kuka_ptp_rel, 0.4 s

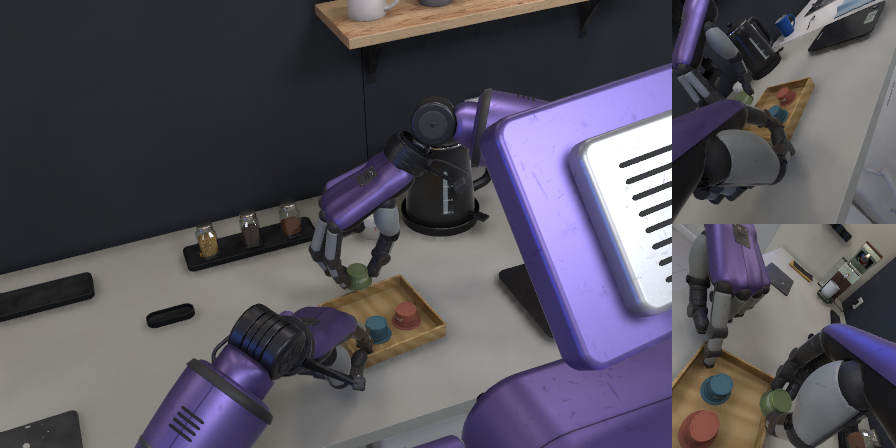R joints 92 10 -81 69 103 -61 -33, 825 131 91, 6 5 -100, 5 100 5, 34, tips 26 51 217, 42 112 220, 10 111 219, -17 72 100, -38 72 90. L joints 38 51 -31 136 55 -79 23, 608 254 8, 7 -6 -100, -80 60 -9, 0, tips 57 -137 165, 50 -192 213, 9 -70 112, -18 -66 102, -39 -66 96. Torso joints 405. Camera -354 505 1069, 79 -23 -57, -32 -94 -7

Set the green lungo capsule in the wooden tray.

R: PTP_REL {A1 -1.02, A2 3.17, A3 0.35, A4 5.36, A5 1.22, A6 -1.03, A7 -2.28}
R: GRIP(18.9)
R: SET_ring({ring_x -0.8, ring_y 1.8, ring_z -0.9})
R: SET_little({little_x -0.8, little_y 1.2, little_z -0.7})
L: SET_index({index_x -0.8, index_y -0.1, index_z -1.4})
